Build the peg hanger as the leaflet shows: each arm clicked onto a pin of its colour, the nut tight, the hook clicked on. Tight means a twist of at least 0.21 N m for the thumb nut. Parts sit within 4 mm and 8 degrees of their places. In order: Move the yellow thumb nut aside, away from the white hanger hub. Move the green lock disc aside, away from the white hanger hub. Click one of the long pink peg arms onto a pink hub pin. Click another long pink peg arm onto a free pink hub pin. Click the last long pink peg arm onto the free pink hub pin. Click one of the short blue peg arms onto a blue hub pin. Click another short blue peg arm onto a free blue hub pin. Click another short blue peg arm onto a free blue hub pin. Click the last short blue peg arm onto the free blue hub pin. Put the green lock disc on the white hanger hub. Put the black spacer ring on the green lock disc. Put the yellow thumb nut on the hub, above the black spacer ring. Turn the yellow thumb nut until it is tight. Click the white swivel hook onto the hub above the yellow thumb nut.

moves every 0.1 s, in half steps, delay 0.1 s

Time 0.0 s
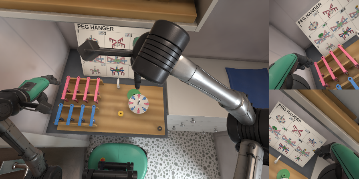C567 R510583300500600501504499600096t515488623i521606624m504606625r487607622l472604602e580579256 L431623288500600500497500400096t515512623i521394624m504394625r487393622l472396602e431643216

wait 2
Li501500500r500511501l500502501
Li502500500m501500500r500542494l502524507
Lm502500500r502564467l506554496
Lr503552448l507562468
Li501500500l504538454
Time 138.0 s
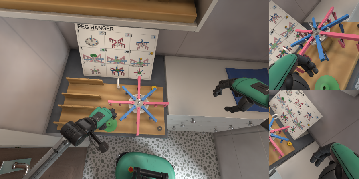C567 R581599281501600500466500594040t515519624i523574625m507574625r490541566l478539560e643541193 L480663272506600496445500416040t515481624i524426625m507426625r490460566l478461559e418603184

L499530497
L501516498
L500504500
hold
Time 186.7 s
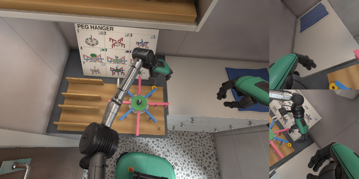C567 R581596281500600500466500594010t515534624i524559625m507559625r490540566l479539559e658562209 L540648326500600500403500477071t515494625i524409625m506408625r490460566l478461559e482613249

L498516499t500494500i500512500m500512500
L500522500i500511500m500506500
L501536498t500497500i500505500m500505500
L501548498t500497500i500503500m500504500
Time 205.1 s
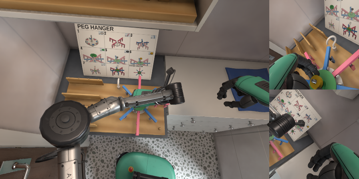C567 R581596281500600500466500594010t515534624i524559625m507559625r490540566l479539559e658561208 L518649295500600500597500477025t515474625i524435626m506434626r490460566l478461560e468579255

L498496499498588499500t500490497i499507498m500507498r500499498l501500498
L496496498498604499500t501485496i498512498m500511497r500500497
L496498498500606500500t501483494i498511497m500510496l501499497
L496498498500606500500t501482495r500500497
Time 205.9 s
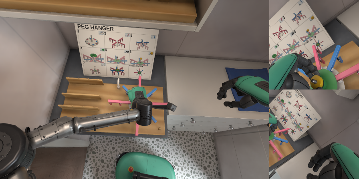C567 R581596281500600500466500594010t515534624i524559625m507559625r490540566l479539559e658561208 L517649296499600499490499401022t516473624i524436625m506436625r490460561l479460555e438574237

L496500498499588497500
L496500498498580499500r500499498l500499498
L496500500498572499500
L495500502496566498500
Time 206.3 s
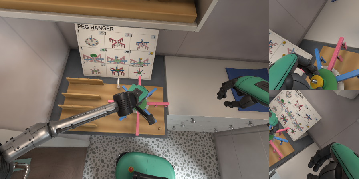C567 R581596281500600500466500594010t515534624i524559625m507559625r490540566l479539559e658561208 L517648295499600500432500426022t516472624i524435625m506435625r490460558l478460553e434572232

L495500502498566499500r500499498l500499499
L497500501498570499500e509538510
L497500501496576500500
L497502501496584500500r500498499
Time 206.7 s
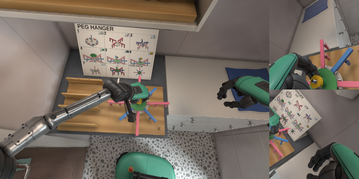C567 R581596281500600500466500594010t515534624i524559625m507559625r490540566l479539559e658561208 L516648296500600501405500469022t516472624i524435625m506435625r490458556l478458551e436578235

L499502502496596500500
L500502500496604500500
L502502501496606500500
L504502502496584500500
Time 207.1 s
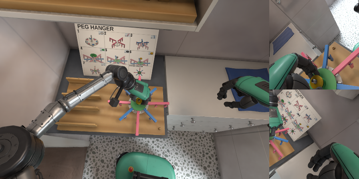C567 R581596281500600500466500594010t515534624i524559625m507559625r490540566l479539559e658561208 L517648296500600501408500540022t516472624i524435625m506435625r490457556l478458551e449583246

L502500501497542501500
hold
hold
hold
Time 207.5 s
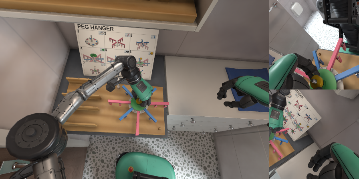C567 R581596281500600500466500594010t515534624i524559625m507559625r490540566l479539559e658561208 L517649296501600500423500564022t516472624i524435625m507435625r490457556l478458551e454584249

L500500500499498502500t500491498i499505499m500504499
L500500500500494500500t501500500i500500501m500501500
L500500500500488500500t500501500i500499500m500499500
L498500499500474500500t500502500i500499500m500499500e481492490
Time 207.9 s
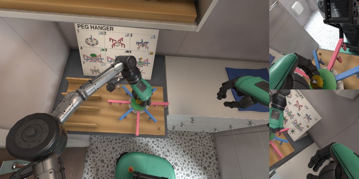C567 R581596281500600500466500594010t515534624i524559625m507559625r490540566l479539559e658561208 L517648296500600500421500561024t515473625i524434626m507434626r490457556l478458551e453584248

L496500500500442500500i500498499m500498499
L494500499502412501500t500503500i500497500m500497500
L494498498503396499500t500505500i499494500m500495500r500502504l500501501e426484440
L497496497503396499500t500504500i499494500m500496500l501503503
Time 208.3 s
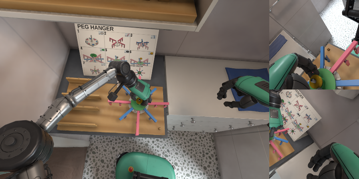C567 R581596281500600500466500594010t515534624i524559625m507559625r490540566l479539559e658561208 L516649296499600500402499517030t515475625i524431626m507430626r490457556l478458551e441581239

L499496497503406499500i499496499r500502507l501502505
L503498499503418499500m500500499l500501503
L505498498503426499500i500501500l500500502e481480479
L503500497503430499500m500501500r500500502l500500502
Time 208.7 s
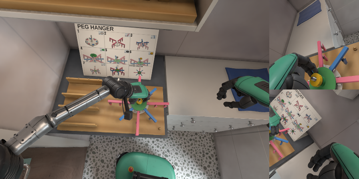C567 R581596281500600500466500594010t515534624i524559625m507559625r490540566l479539559e658561208 L516649296499600499412499452037t515479625i523426625m507427625r490459563l478461556e434577232

L502500496501430498500r500500502
L501500498501426498500i500501500
L500500500502418501500r500500502l500500502
L501500503502410501500
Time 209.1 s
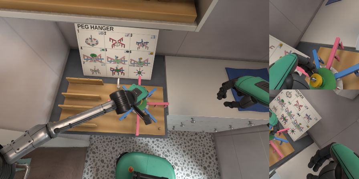C567 R581596281500600500466500594010t515534624i524559625m507559625r490540566l479539559e658561208 L516649295500600499449499414036t515479625i523428625m507428625r490459565l478461558e434577232

L503498503502402501500
L505498504502398501500e560510558
L506498502501394503500
L504498502501392503500e584510564
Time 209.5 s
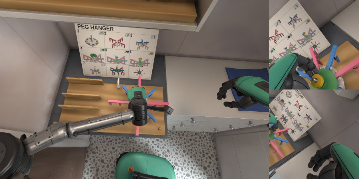C567 R581596281500600500466500594010t515534624i524559625m507559625r490540566l479539559e658561208 L517649296502600500519499402036t515479625i523428625m507428625r490459566l478461559e445580243

L503500497501392503500
L503502497501392503500
L503502499499394502500e583516540
L503502499497396503500e583488535
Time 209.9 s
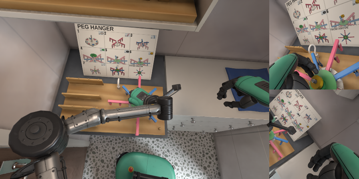C567 R581596281500600500466500594010t515534624i524559625m507559625r490540566l479539559e658561208 L517649295502600501583499445036t515479625i523428625m507428625r490459566l478461559e462584253

L503500499498428504500e560480523
L503496499499470502500
hold
L499500497
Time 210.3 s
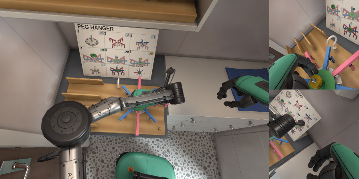C567 R581596281500600500466500594010t515534624i524559625m507559625r490540566l479539559e658561208 L518649296500600501599500483036t515479625i523428625m507428625r490459566l478461559e469581256

hold
hold
L500500500t500495500i500505500m500505500
L500500500500504500500t500489500i500510500m500510500
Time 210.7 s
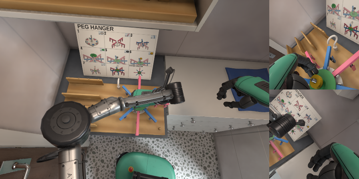C567 R581596281500600500466500594010t515534624i524559625m507559625r490540566l479539559e658561208 L518649295500600500599500483034t515478625i523429625m507429625r490459566l478461559e469581256

L498498499500514500500t500496499i500502499m500502499l501500500
L498498499500526500500t500492498i500502499m499503498r500500498l501500499
L498498499498556499500t501487496i499504498m499505497r500500497l501500497
L499498497498588499500e446476479
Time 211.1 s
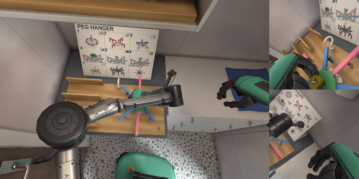C567 R581596281500600500466500594010t515534624i524559625m507559625r490540566l479539559e658561208 L518649295501600500592499461024t516472624i523433625m506432624r490459564l479461558e465580254

L496496498500604500500t500491498m500505499r500500497l501500497
L496496498500606500500t499490497i500505499r500500497l501500498
L494498498498606499500t499488496i500506498m500506498l500500498e417482449
L494498498498606499500t499487496r499500497l500500498
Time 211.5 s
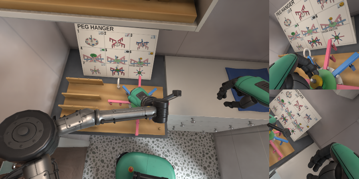C567 R581596281500600500466500594010t515534624i524559625m507559625r490540566l479539559e658561208 L517649295500600499539499408023t516471624i524433625m506433625r491460561l479461555e449575246

L496500498498608499500t499486496i499508498m500508497l500500498
L496498498498606499500m500508498r500499497l500499498e435494439
L496500498499596497500
Re500500500 L496500498499588497500e472484469
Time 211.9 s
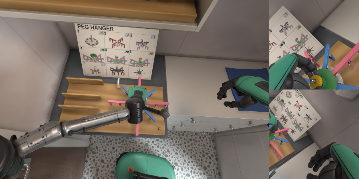C567 R581596281500600500466500594010t515534624i524559625m507559625r490540566l479539559e658561208 L516649295499600499464499407022t516471624i524434624m506433625r490459558l479460552e436574234

L496500498498580499500t498486496r500499498l500499499
L497500501498572499500
L497500501498568499500
Re500498500 L497498501498568499500r499499499l500499499e502522505
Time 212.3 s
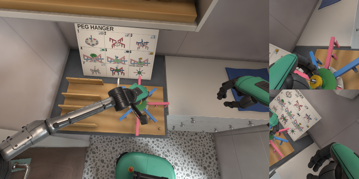C567 R581596281500600500466500594010t515534624i524559625m507559625r490540566l479539559e658561208 L517649295499600500420499440023t516471624i524434624m506433625r490458556l478459551e435572233

L497500503498572499500e507544509
L497500503496576498500e516552518
L497500501496584498500
L499502502496596498500
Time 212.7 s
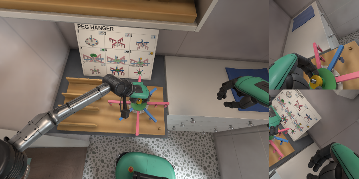C567 R581596281500600500466500594010t515534624i524559625m507559625r490540566l479539559e658561208 L516648296500600500400500492023t515471624i524434624m506433625r490457556l478458551e438581237

L501502503498604499500
L503502503497606501500e581514561
L504500502497584501500
L502498501497542501500
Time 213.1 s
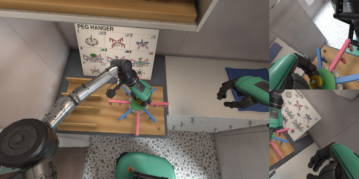C567 R581596281500600500466500594010t515534624i524559625m507559625r490540566l479539559e658561208 L517649296501600501420500560022t515471624i524434624m506433625r490457556l478458551e452584248

hold
hold
Lt499491497i499504499m500505498
Lt499495499i500502500m500503499
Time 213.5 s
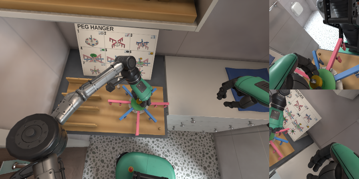C567 R581596281500600500466500594010t515534624i524559625m507559625r490540566l479539559e658561208 L517649296500600500423500563023t515471624i524434625m506433625r490457556l478458551e454584249

L502500501500498500500t500499500i500501500m500501500
L500500500500492500500t500501500i500499500m500499500
L500500500500484500500t500501500i500498500m500498500
L497500501500460500500t500501500i500497500m500497500
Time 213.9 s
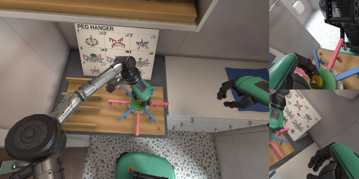C567 R581596281500600500466500594010t515534624i524559625m507559625r490540566l479539559e658561208 L517649296500600500419500559026t515474624i524433625m506432625r490457556l478458551e452584248

L496500498500426500500t500502500i500497500m500497500e441488460
L494500498502402501500t500503500
L497496497503394499500t500502500
L500496496503400499500
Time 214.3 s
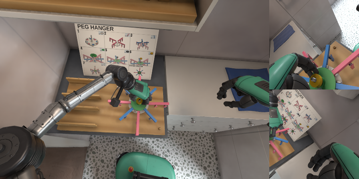C567 R581596281500600500466500594010t515534624i524559625m507559625r490540566l479539559e658561208 L516649296499600500400499498032t515476624i524429625m506429625r490457556l478458551e439582238

L502498496503414499500e464478463
L503498499503422499500
L501500498501426498500
L501500498501428498500
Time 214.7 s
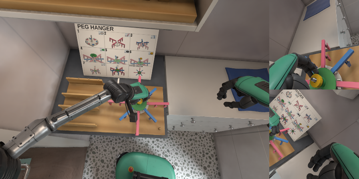C567 R581596281500600500466500594010t515534624i524559625m507559625r490540566l479539559e658561208 L516649296500600499419499441032t515476624i524429625m506428625r490457556l478458551e433578231

L501500498502426501500t500501500r500501501l500501501
L500500500502420501500
L502500501503412499500
L501500503502406501500r500500501
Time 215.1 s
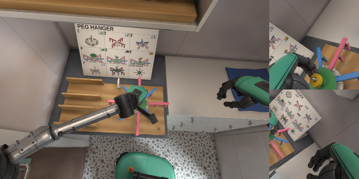C567 R581596281500600500466500594010t515534624i524559625m507559625r490540566l479539559e658561208 L516649295501600499465499406033t515477624i524429625m506428625r490458557l478459552e435579233

L501498503502398501500e552510552
L503498503502394501500
L504498502501394503500t500501500r500500502l501500501
L504500500501392503500r500501504l501500503e587516561
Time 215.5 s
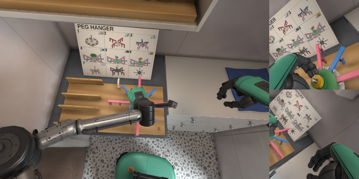C567 R581596281500600500466500594010t515534624i524559625m507559625r490540566l479539559e658561208 L517649296502600500540499408033t515477624i524430625m506428625r490458558l478459552e447583244

L504500500501392503500i500499500l501501503
L504502500499394502500t500501500l501501505e588516544
L503504499497394501500r500500502l500501504e586492539
L500500500499412502500r500500502l500501504e570476530
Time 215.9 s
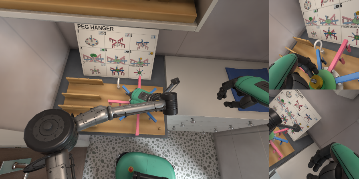C567 R581596281500600500466500594010t515534624i524559625m507559625r490540566l479539559e658561208 L517650296502600501593499464034t515478624i524429625m506428625r490459562l479460557e464584254

L500498500498454504500r500500502l500500502
L501498498497486501500r500500502
Lr500500502l501500501
L499500497r500500502
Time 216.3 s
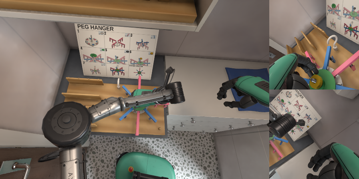C567 R581596281500600500466500594010t515534624i524559625m507559625r490540566l479539559e658561208 L518649295500600500599500484034t515478624i524429625m506428625r490459564l479461559e469582255

L498500499500502500500t500496500i500504500m500505500
L500500500500504500500t500490500i500509500m500510500e502490501
L500500500500508500500t500498500i500500501m500501500e499478502
L500498500500516500500t501493499i499501500m500502499r500500499l500500498e496474500
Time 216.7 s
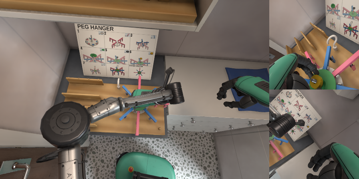C567 R581595281500600501466499594010t515534624i524559625m507559625r490540566l479539559e658561208 L518649295501600500598500481025t515474625i524433625m506433626r490459566l479461560e469580256

L498500499499536502500t501488496i499503498m500504497r500500497l500500497
L498494499498570499500t501485496i499507498m500507497
L496496498498596499500r500500497l501500497
L496496498498604499500t500486496i499508498m500508497r500500497
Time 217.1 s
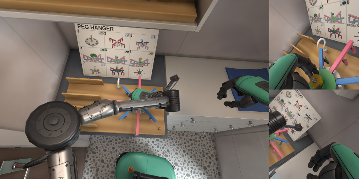C567 R581596281500600500466500594010t515534624i524559625m507559625r490540566l479539559e658561208 L517650295500600499579499438023t516471624i523432625m506433625r490459563l479461557e460576252

L496496498500606500500m500508498l501499498
L496498498500606500500r500500497l500500498
L496498498498606499500l500500498e419488439
L496498498498608499500
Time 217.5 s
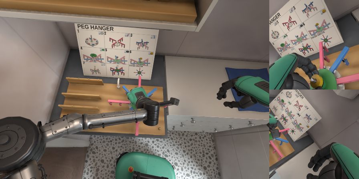C567 R581596281500600500466500594010t515534624i524559625m507559625r490540566l479539559e658561208 L517649295499600499512499401023t516471624i523433625m506434625r490460559l479461554e444574242

L496498498499602497500r500499497l500499498
L497500497499592497500
Re500500500 L499500497499584497500e478490475
L498498499498576499500
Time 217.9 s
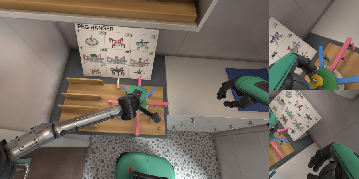C567 R581596281500600500466500594010t515534624i524559625m507559625r490540566l479539559e658561208 L516649295499600500445499417023t516471624i523433625m506434625r490459557l479460552e435573233

L497498501498570499500t499486496r499499499l500499499
L497498501498566499500e500508504
L497498501498568499500e506534507
L497500501496574498500e512552514
